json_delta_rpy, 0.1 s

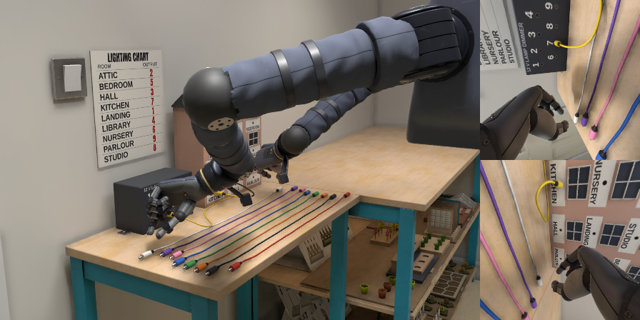R 602 -201 835, 19 -75 -64, 97 24 0, 6, tips 15 32 124, 16 62 125, 6 43 74, -10 40 66, -21 39 59. L 560 327 830, 11 76 -65, -99 15 0, 6, tips 15 -32 124, 15 -62 126, 6 -43 74, -10 -40 66, -21 -39 59. Base. Camera -183 1057 1199, 57 -79 -21, -81 -58 -1

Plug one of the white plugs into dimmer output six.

{"right": {"position": {"x": 0.3, "y": -6.2, "z": -3.8}, "rotation": {"roll": 0.0, "pitch": 0.0, "yaw": -2.3}}, "left": {"position": {"x": 1.3, "y": 3.5, "z": -4.8}, "rotation": {"roll": -0.1, "pitch": 0.0, "yaw": 2.8}}}
